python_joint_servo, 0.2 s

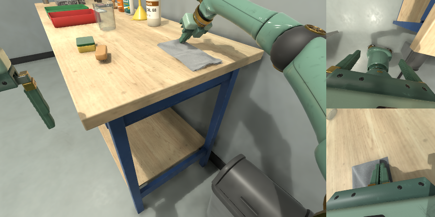R joints 122 51 -84 46 111 -73 25, 791 -509 918, 66 4 -75, -12 -98 -16, 2. L joints 139 21 -94 90 164 -122 112, 526 68 944, -13 0 -99, 0 -100 0, 110. Torso joints 101. Camera 259 -47 1135, 63 -42 -65, -56 -83 0
right.servo_j([2.121, 0.883, -1.471, 0.806, 1.944, -1.268, 0.439])
right.gripper.move(0.002)
left.servo_j([2.434, 0.368, -1.637, 1.573, 2.860, -2.124, 1.962])
left.gripper.move(0.110)
torso.move(0.101)

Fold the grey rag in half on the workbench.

right.servo_j([2.118, 0.880, -1.466, 0.788, 1.950, -1.269, 0.423])
right.gripper.move(0.016)
left.servo_j([2.434, 0.366, -1.638, 1.571, 2.861, -2.125, 1.961])
